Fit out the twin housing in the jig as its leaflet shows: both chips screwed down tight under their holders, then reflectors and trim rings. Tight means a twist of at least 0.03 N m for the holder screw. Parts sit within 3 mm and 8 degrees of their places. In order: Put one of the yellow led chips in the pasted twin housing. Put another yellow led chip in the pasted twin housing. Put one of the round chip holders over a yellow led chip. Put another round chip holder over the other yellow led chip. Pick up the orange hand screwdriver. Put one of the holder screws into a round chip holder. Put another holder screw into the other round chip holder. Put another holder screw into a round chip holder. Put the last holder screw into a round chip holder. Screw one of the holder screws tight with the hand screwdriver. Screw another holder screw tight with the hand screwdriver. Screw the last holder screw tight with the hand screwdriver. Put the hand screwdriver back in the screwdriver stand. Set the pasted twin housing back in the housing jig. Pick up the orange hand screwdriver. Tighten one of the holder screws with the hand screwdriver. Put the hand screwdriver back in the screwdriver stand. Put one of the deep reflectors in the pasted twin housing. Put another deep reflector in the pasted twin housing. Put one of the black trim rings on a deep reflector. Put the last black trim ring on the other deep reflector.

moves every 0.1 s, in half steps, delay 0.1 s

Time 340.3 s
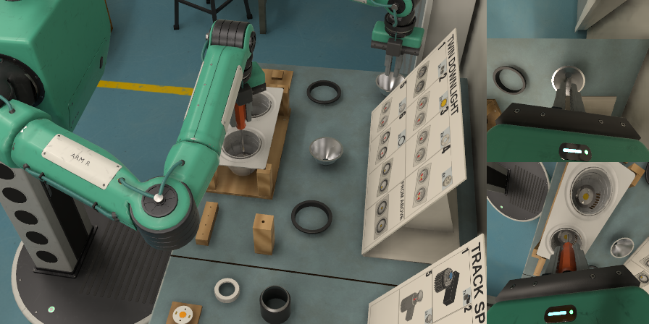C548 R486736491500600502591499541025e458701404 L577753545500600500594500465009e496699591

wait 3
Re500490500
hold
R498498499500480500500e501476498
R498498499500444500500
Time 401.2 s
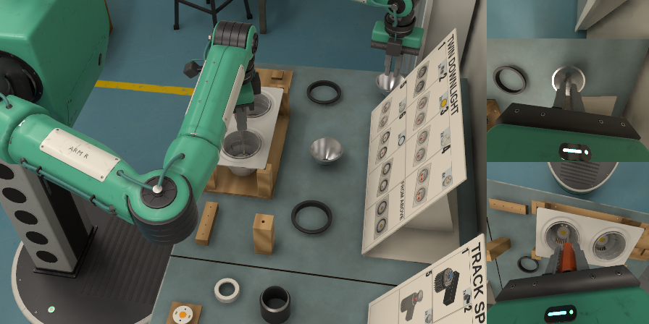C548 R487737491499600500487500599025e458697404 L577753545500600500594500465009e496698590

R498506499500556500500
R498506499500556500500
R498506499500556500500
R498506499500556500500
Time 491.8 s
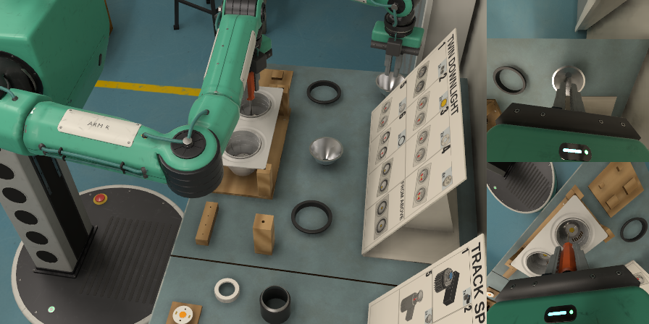C548 R491737515500600501574499568025e469693425 L577753545500600500594500465009e496698590

R498508499500556500500
R498502499500542500500
R499496497
R498494499500498500500
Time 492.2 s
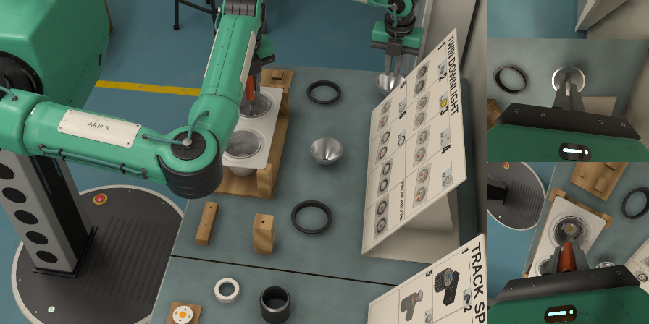C548 R491737515500600502592499540025e468694425 L577753545500600500594500465009e496698590

R498496499500492500500
R496496499500492500500
R496496499
R498494499
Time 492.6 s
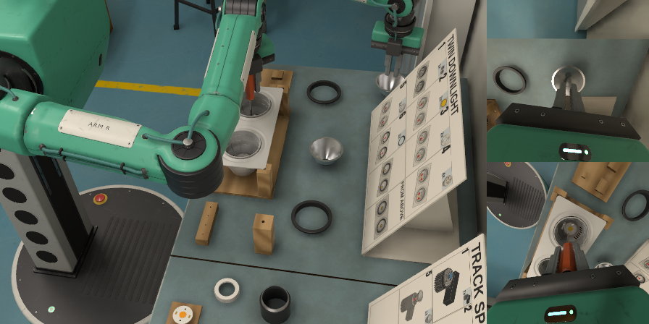C548 R491736515500600502590500544025e468694425 L577753545500600500594500465009e496698590

R498492499
hold
hold
hold
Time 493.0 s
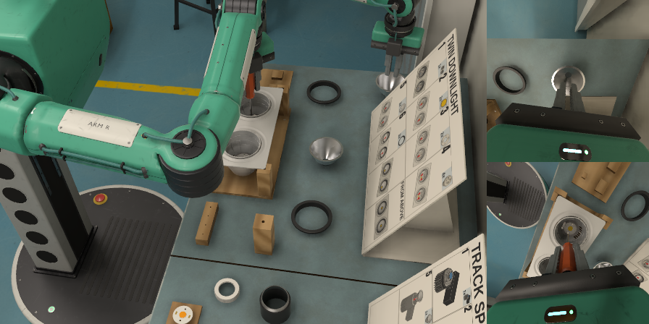C548 R491735515500600502590500544025e469693425 L578753545500600500594500465009e496698590

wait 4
R498498499500480500500
R498498499500446500500
R497498501498422499500
R497498501498414499500
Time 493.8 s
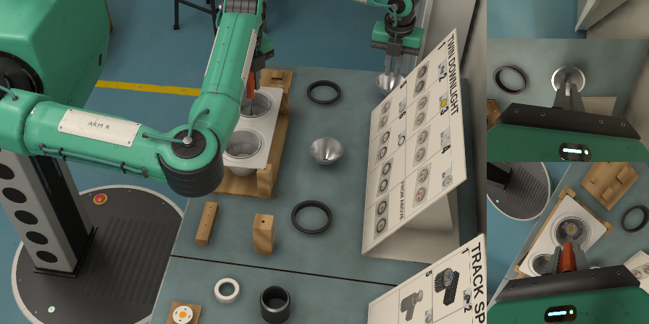C548 R491735515499600501575500566025e469693425 L577753545500600500594500465009e496698590

R498498499500416500500
R497496497501414498500
R497496497501414498500
R499498497500412500500
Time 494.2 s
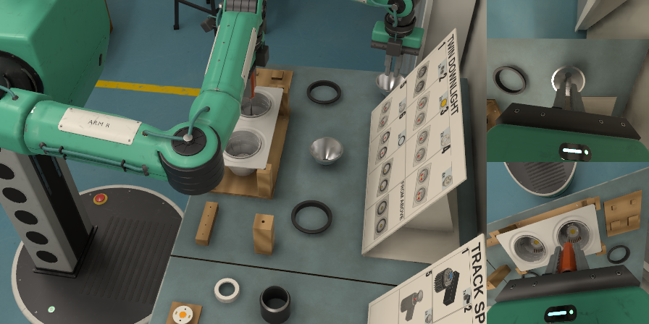C548 R491735515499600500522500598025e469692426 L578753545500600500594500465009e496698590

R498498499500412500500
R498498499500412500500
R498498499500412500500
R498498499500412500500
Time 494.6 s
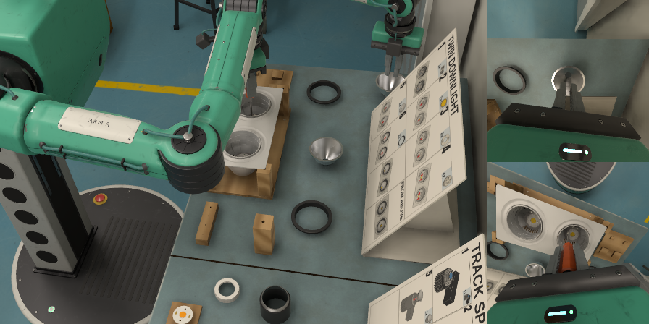C548 R491735515499600499459500591025e469692426 L578753545500600500594500465009e496698590

R498498499500414500500
R498498499500414500500
R499498497500414500500
R497498497501414498500
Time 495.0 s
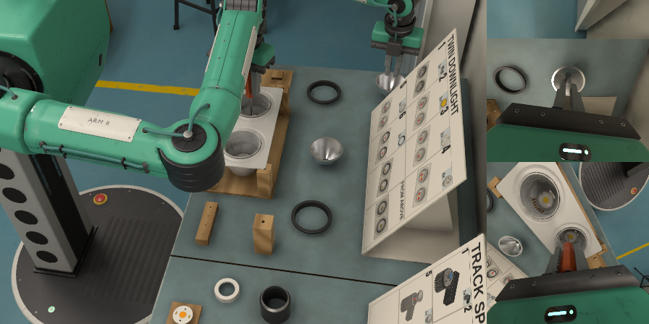C548 R492735515499600499412500548025e469691426 L578753545500600500594500465009e496698590

R496498499501414498500
R498498499500412500500
R499500497500412500500
R499500497500414500500
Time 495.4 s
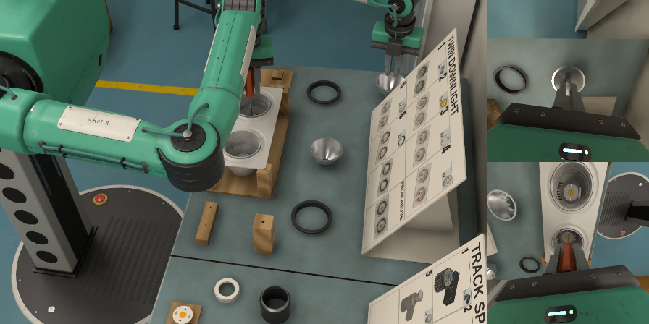C548 R492735515501600499401500486025e469691426 L577753545500600500594500465009e496698590

R496498500498434499500
R496496500498466499500
hold
R498498499
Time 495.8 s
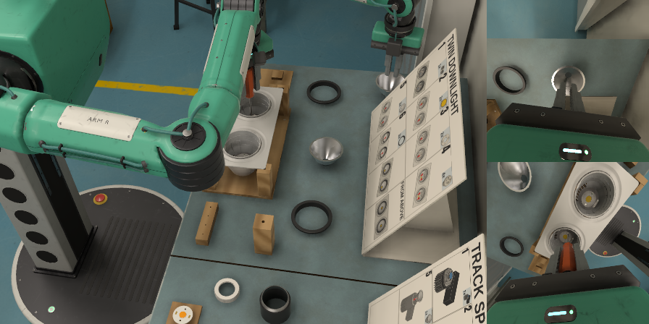C548 R491735515501600499414501450025e469690426 L577753545500600500594500465009e496698590

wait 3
R498500499
R498502499
R496504499
R496504499
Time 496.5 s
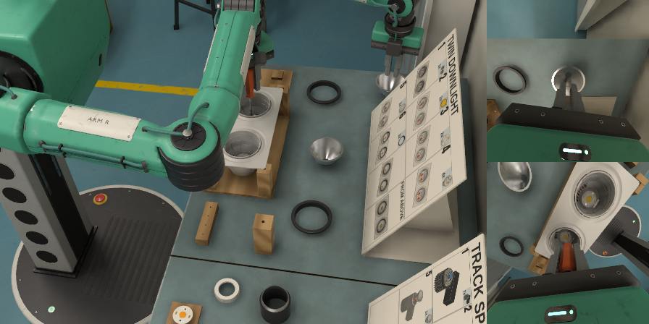C548 R492736515501600499413500450025e469690426 L577753545500600500594500465009e496698590

R498504499
R498502499
R498502499
R496504499
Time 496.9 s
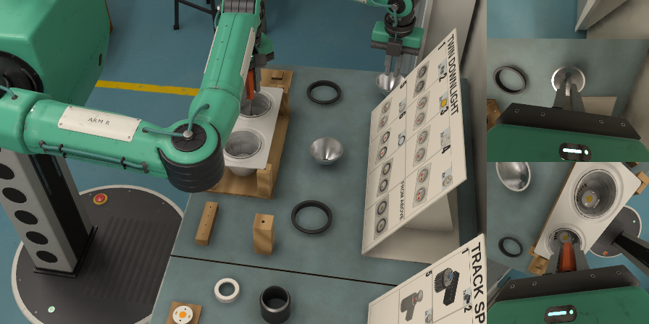C548 R492737515501600498413500450025e469691426 L577753545500600500594500465009e496698590

hold
hold
hold
R498502499
R498504499
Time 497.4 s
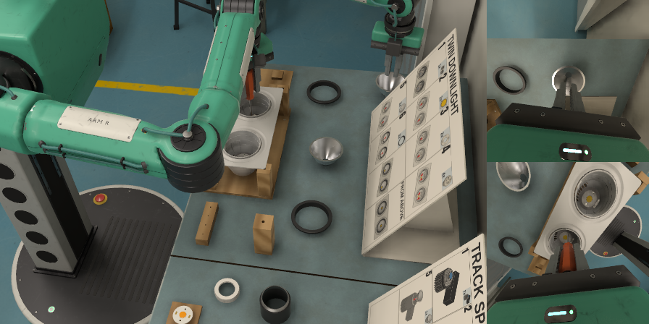C548 R491737515502600499413501450025e469691426 L577753545500600500594500465009e496698590

hold
R498506499
R499506497502504501500
R499506497502522501500
R498506499500542500500
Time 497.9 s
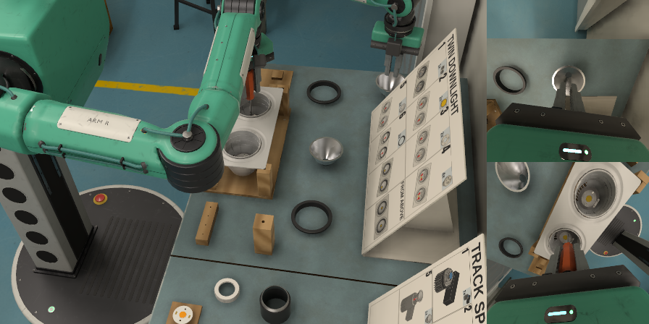C548 R492737515501600499412501452025e469691426 L577753545500600500594500465009e496698590

R498506499500552500500
R498506499500554500500
R498506499500556500500
R496506499500556500500
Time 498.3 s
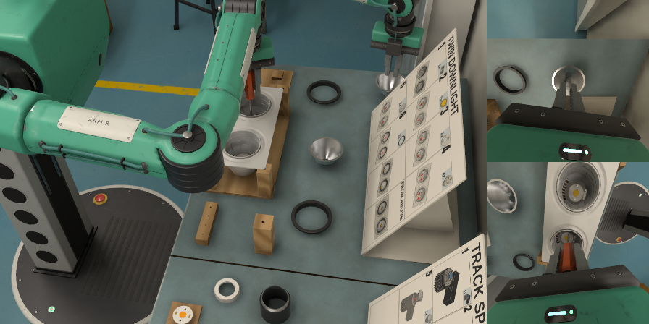C548 R492737515501600498401500487025e469691426 L577753545500600500594500465009e496698590

R498506499500556500500
R498506499500556500500
R498506499500556500500
R496506499501554498500
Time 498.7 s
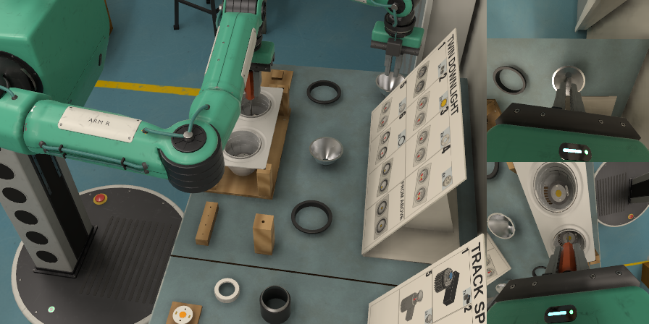C548 R492737515500600498404500528025e469692426 L577753545500600500594500465009e496698590

R496506499501554498500
R497506497502556501500
R497506497502556501500
R496506499500554500500
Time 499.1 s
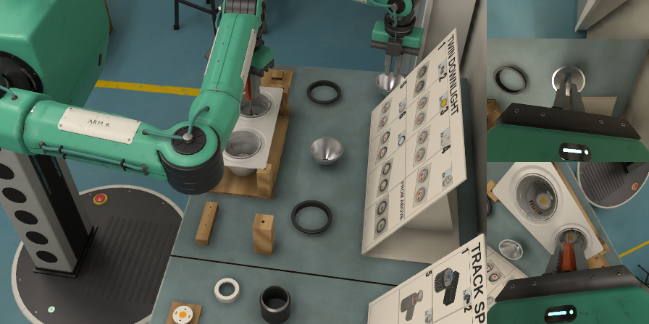C548 R491737515500600499422500563025e469692426 L577753545500600500594500465009e496698590

R496506499500556500500
R498506499499556502500
R500506500499554502500
R496506499500556500500
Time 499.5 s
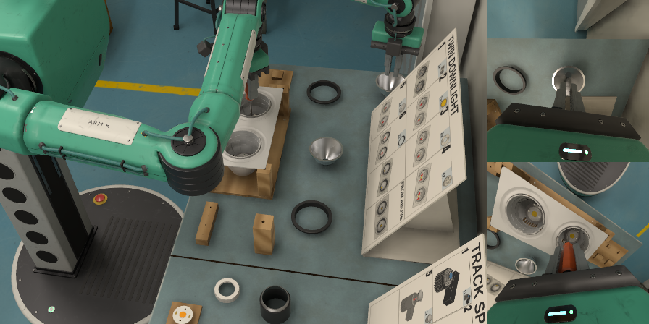C548 R491737515499600499453500588025e469693426 L577753545500600500594500465009e496698590

R498506499500556500500
R498506499500556500500
R498506499500556500500
R498508499500556500500
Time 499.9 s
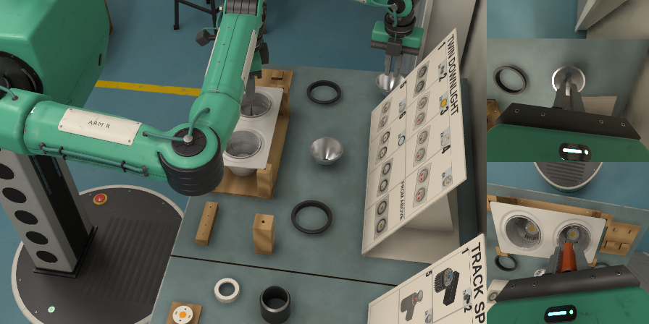C548 R491737515499600500491500600025e469693426 L577753545500600500594500465009e496698590

R499506497502554501500
R498506499500556500500
R498506499500556500500
R498506499500556500500
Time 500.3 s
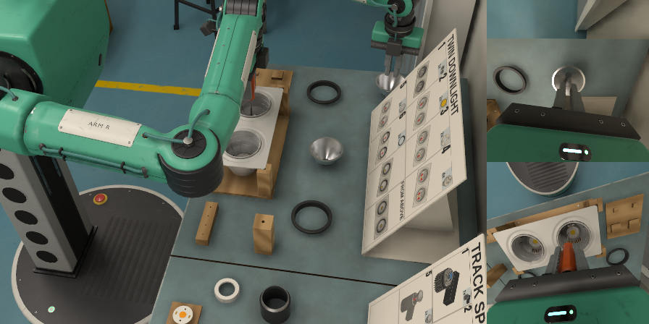C548 R491737515499600500531500595025e469694426 L577753545500600500594500465009e496698590

R498508499500556500500
R498506499500554500500
R498506499500556500500
R499506497502556501500
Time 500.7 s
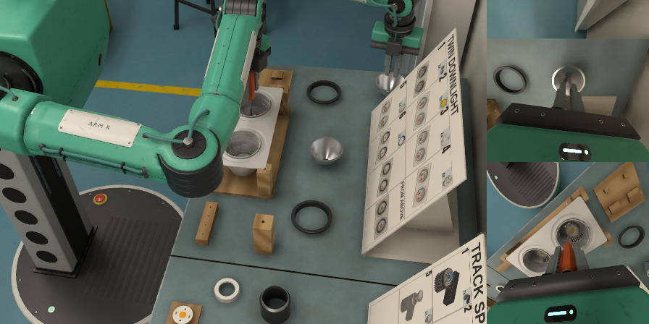C548 R491737515499600501565500576025e469694426 L577753545500600500594500465009e496698590

R498506499500556500500
R498506499500550500500
R496498499500530500500
R496496499500506500500
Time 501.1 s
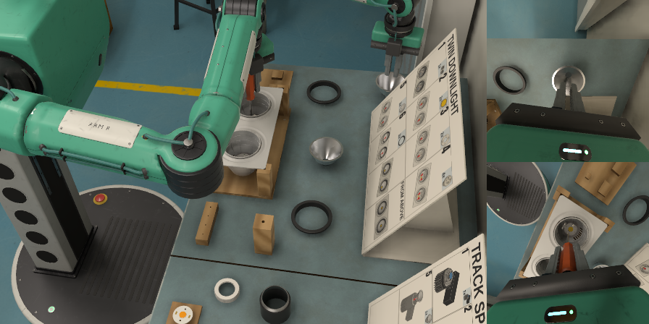C548 R491737515500600501588500547025e469694426 L577753545500600500594500465009e496698590

R496496499500494500500
R498496499500492500500
R498494499500494500500
R498494499
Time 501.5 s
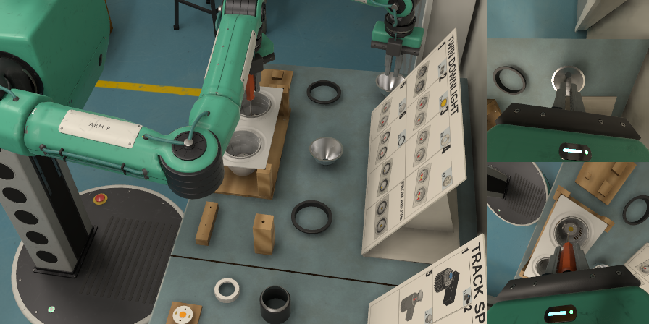C548 R491737515499600501587500550025e469694425 L577753545500600500594500465009e496698590

R498494499
R498494499
hold
hold
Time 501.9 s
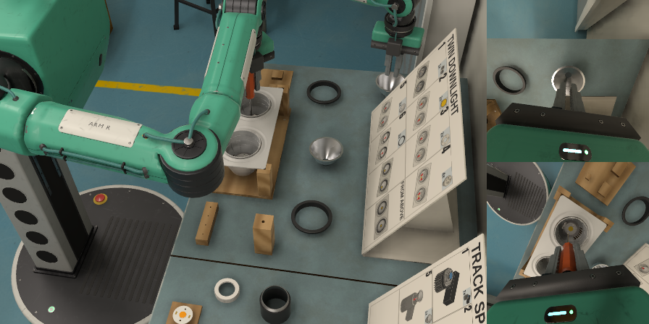C548 R491736515499600501586500550025e469694426 L578753545500600500594500465009e496698590

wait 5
R498498499500480500500
R498498499500446500500
R498498499500422500500
R495498496501416498500
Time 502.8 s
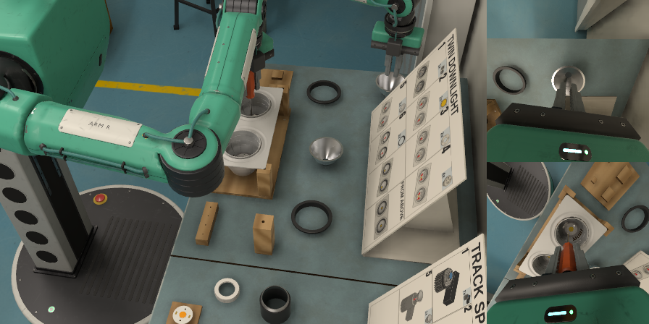C548 R491736515499600501576500565025e469693426 L577753545500600500594500465009e496698590

R497498497501414498500
R499498497500412500500
R498498499500412500500
R498498499500414500500
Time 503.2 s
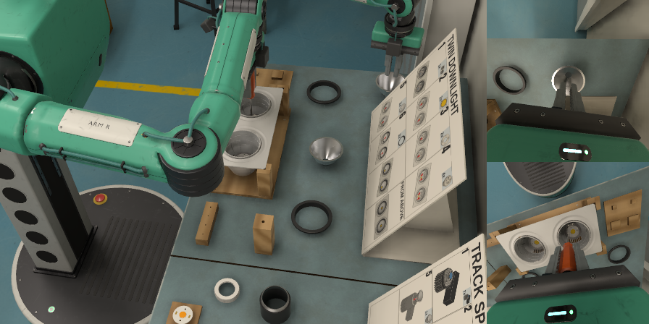C548 R491736515499600500523500597025e469693426 L577753545500600500594500465009e496698590

R498498499500414500500
R496496499501414498500
R496496499501412498500
R498498499500412500500
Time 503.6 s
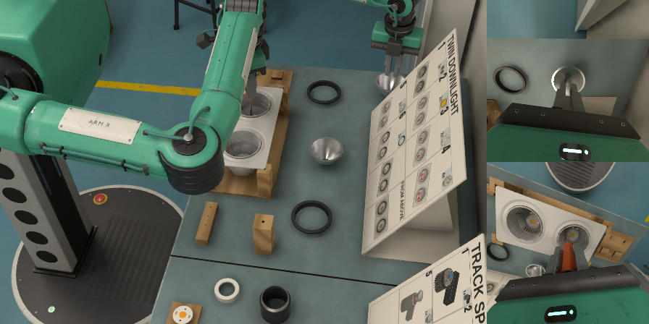C548 R491736515499600500460500592025e469692426 L578753545500600500594500465009e496698590

R498498499500412500500
R500498500500414500500
R501498498500412500500
R499498497500412500500
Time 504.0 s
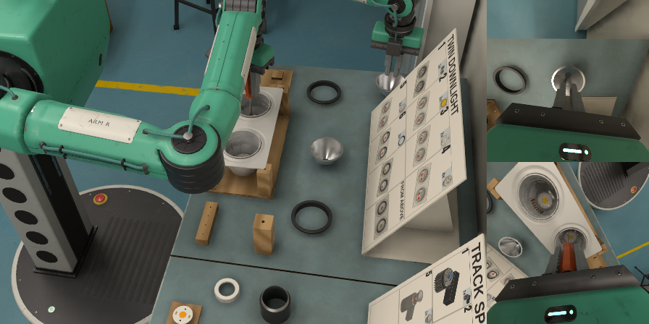C548 R491735515499600499413500550025e469692426 L578753545500600500594500465009e496698590

R496498499501414498500
R496498499501412498500
R497498501498412499500
R498498499498412499500
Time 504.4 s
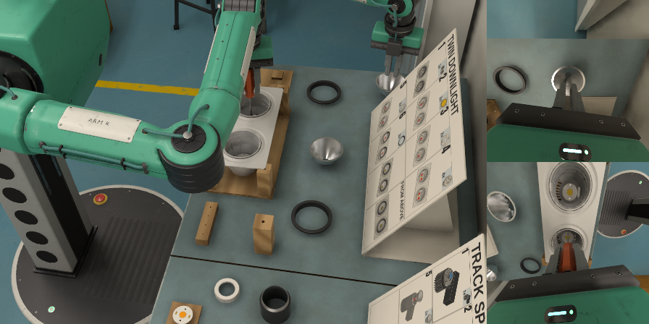C548 R491735515501600499401501488025e469691426 L577753545500600500594500465009e496698590

R498498499500432500500
R496498499500466500500
hold
hold
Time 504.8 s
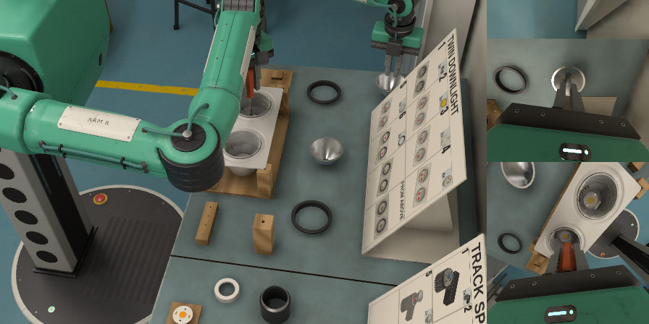C548 R492735515501600499417501444025e469690426 L578753545500600500594500465009e496698590

hold
hold
R498500499
R498502499
R498504499
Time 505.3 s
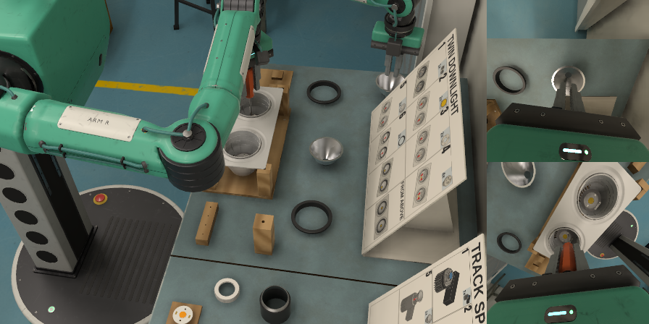C548 R491736515502600499417501444025e469690426 L577753545500600500594500465009e496698590

R496504499
R496502499
R498502499
R498504499
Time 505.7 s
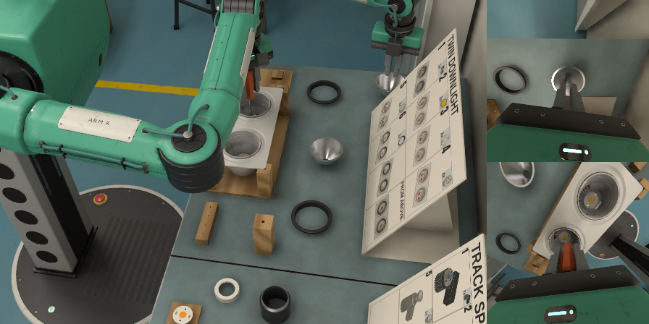C548 R491737515502600499417501444025e469691426 L578753545500600500594500465009e496698590

R498504499
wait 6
R498506499
hold
R499506497502512501500
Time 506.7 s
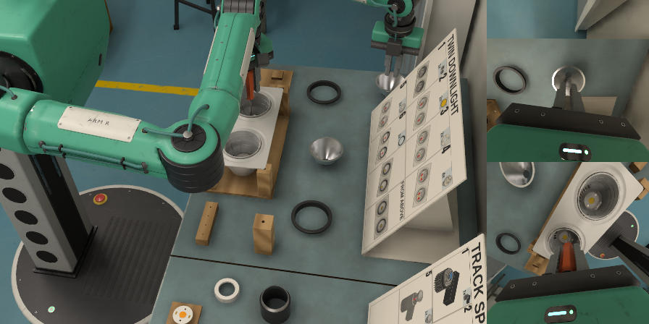C548 R491737515502600499417500444025e469691426 L577753545500600500594500465009e496698590

R499506497502532501500
R498506499500548500500
R498506499500554500500
R498506499500556500500
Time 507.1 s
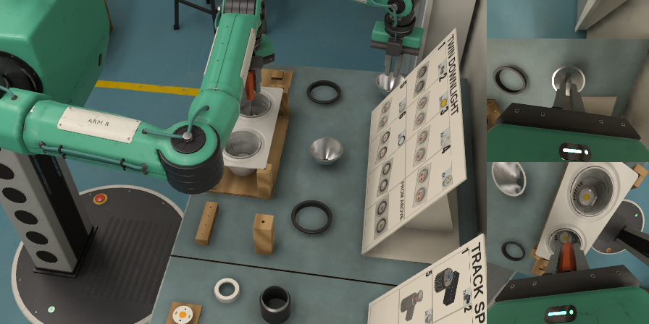C548 R492737515501600499408500462025e469692426 L577753545500600500594500465009e496698590

R498506499500556500500
R498506499500556500500
R498506499500554500500
R494506498501556498500
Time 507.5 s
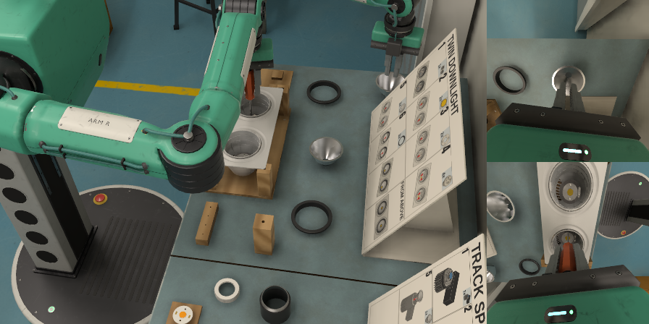C548 R492737515500600498400500501025e469692426 L577753545500600500594500465009e496698590

R494506498501556498500
R497506497502556501500
R499506497501556503500
R498506499499554502500
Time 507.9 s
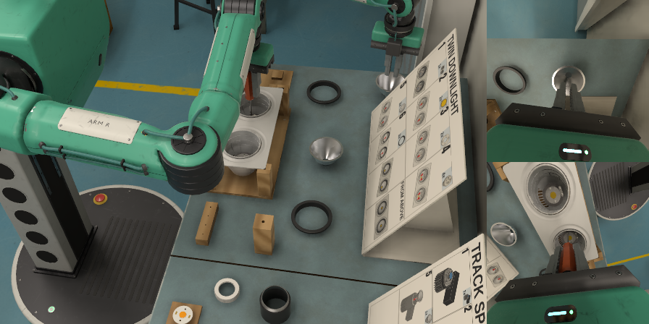C548 R491737515500600499408501540025e469692426 L577753545500600500594500465009e496698590

R496506499500554500500
R496506499500556500500
R496506499500556500500
R498506499499556502500
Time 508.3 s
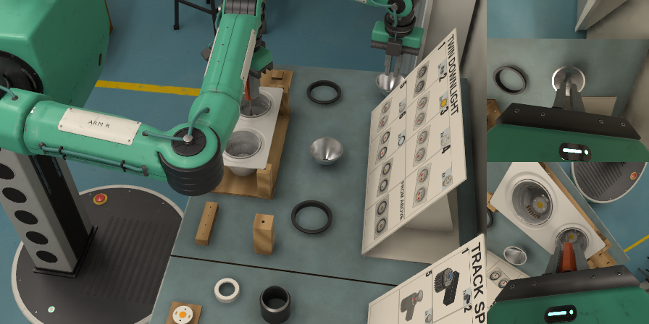C548 R491737515500600499431500572025e469693426 L577753545500600500594500465009e496698590

R500506500499556502500
R498506499500554500500
R498508499500554500500
R498506499500556500500
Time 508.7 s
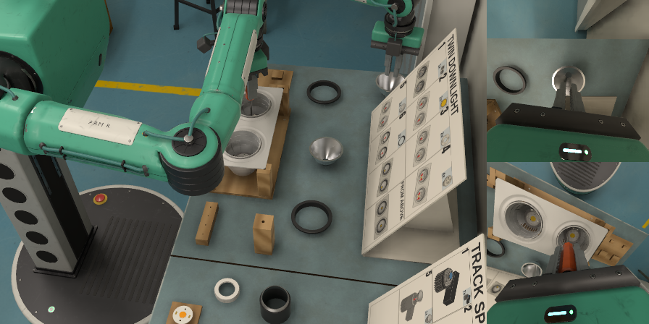C548 R491737515499600499465500594025e469693426 L577753545500600500594500465009e496698590

R498506499500556500500
R498506499500556500500
R498506499500556500500
R498506499500556500500
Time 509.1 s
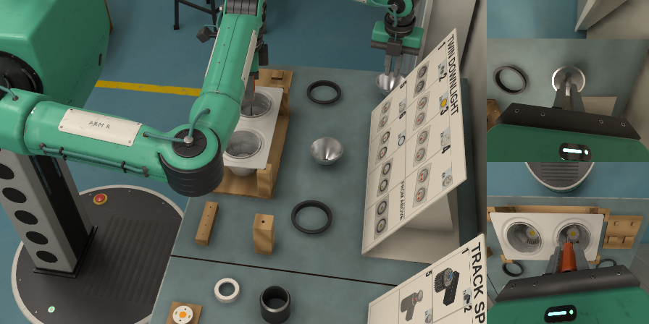C548 R491737515499600500504500600025e469694426 L577753545500600500594500465009e496698590

R498506499500556500500
R498506499500556500500
R498506499500554500500
R498506499500556500500
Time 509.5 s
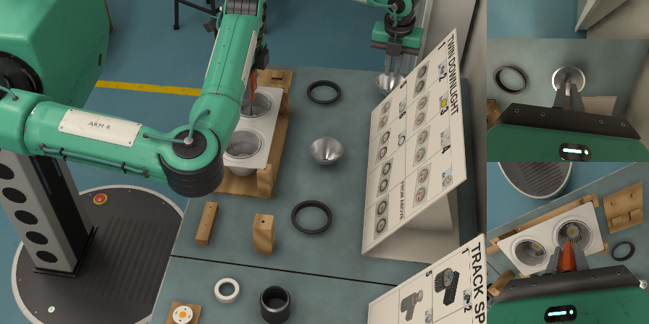C548 R491737515499600500543500590025e469694426 L577753545500600500594500465009e496698590

R499506497502556501500
R497506497503554499500
R498506499500556500500
R496502499500542500500
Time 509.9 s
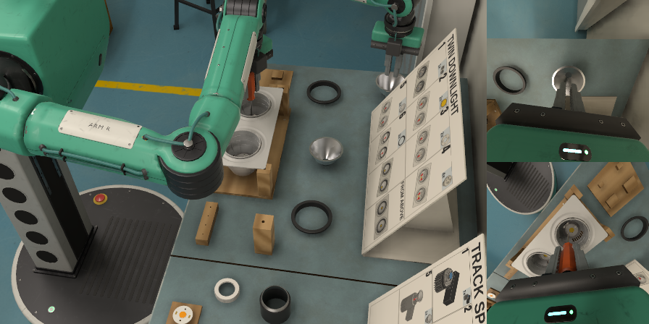C548 R491737515499600502575499566025e468695425 L577753545500600500594500465009e496698590

R496496499500516500500
R496496499500498500500
R496496499500492500500
R498496499500492500500
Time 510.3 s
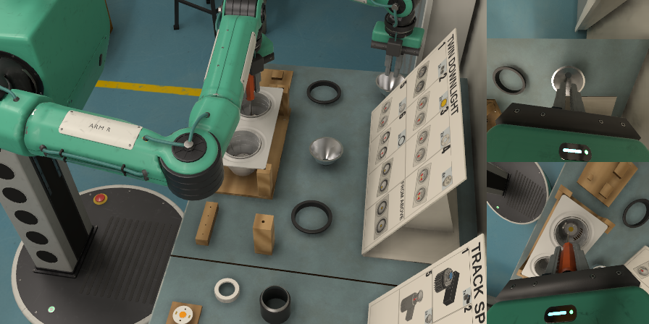C548 R491737515500600502585500553025e468695425 L578753545500600500594500465009e496698590

R498494499
R498492499
hold
R498494499
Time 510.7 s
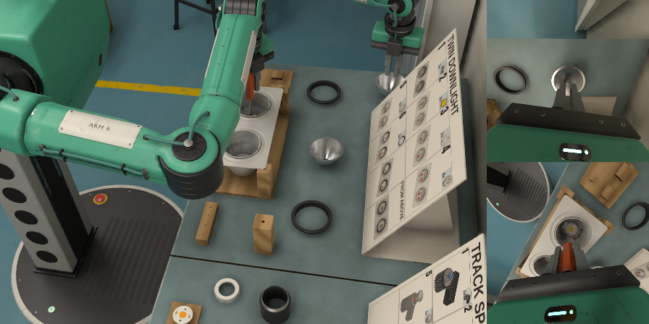C548 R491736515499600502583500556025e468694425 L578753545500600500594500465009e496698590

hold
hold
hold
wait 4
R498498499500480500500
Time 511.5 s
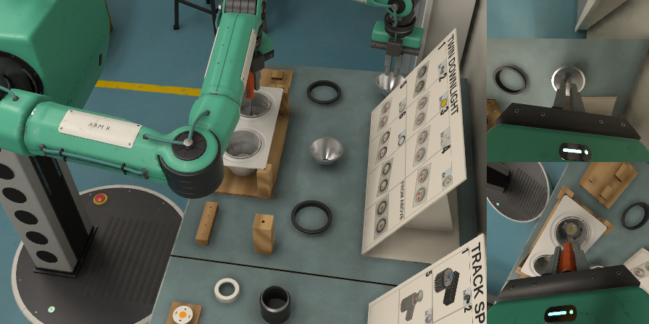C548 R491735515499600502583500556025e469694425 L577753545500600500594500465009e496698590

R498498499500446500500
R498498499500422500500
R497498497501414498500
R497498497501414498500
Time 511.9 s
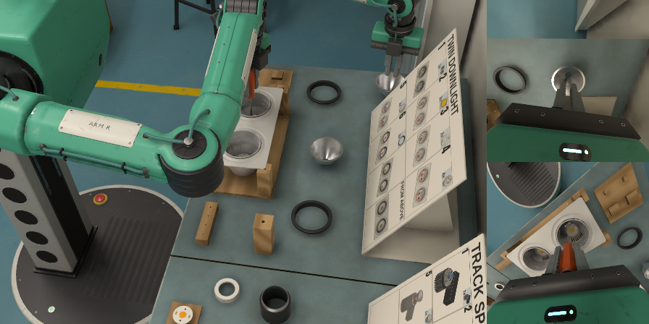C548 R491735515499600501553500585025e469694426 L578753545500600500594500465009e496698590

R498498499498414499500
R497498501498412499500
R498498499500414500500
R498498499500414500500
